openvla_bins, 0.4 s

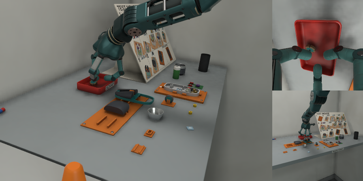R -123 -40 800, -35 82 45, 55 57 -61, 28, tips 0 -22 136, 19 11 136, -19 11 136. Base. Camera 307, 8 -92 -38

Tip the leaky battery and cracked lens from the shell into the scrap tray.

139 112 117 128 128 128 44 128 129 128 128 128 128 129 127 128 128 128 128
